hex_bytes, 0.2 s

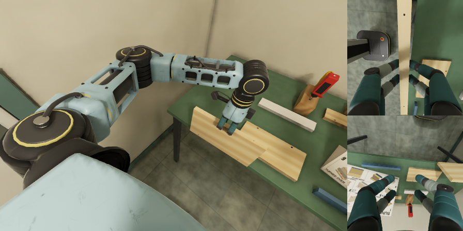R 429 350 17, 18 94 28, -84 0 54, 41, tips 19 -28 131, 19 28 131, -19 28 131, -19 -28 131. L 194 468 307, -2 100 -1, 61 2 79, 10, tips 18 12 129, 19 -15 130, -19 -15 131, -19 12 131. Base. Head 42 52. Camera 667, 0 79 61, 100 0 0

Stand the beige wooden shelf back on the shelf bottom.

800800800800800800A1A80080080080080080080080080080080080074375883F8177F19DEFFF800800800800800800800800800800800800800800800800800
